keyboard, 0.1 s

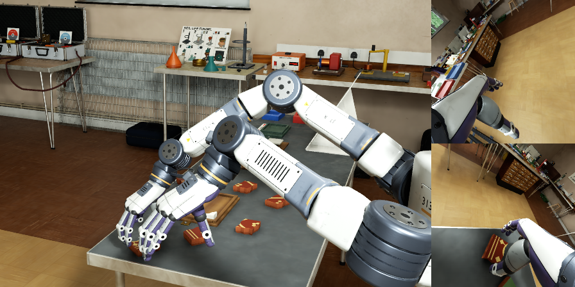R -173 646 1242, 0 100 0, -82 0 -57, 79, tips 15 0 125, 24 94 126, 6 94 125, -10 40 66, -21 39 59. L -60 469 871, 0 100 0, 96 0 27, 96, tips 15 12 123, 21 -106 124, 4 -106 125, -13 -107 122, -28 -104 102. Base. Camera 688, 0 30 95, 100 -2 0

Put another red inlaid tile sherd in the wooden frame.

R> a1 f5 w1 x6 thumb 0 3 0
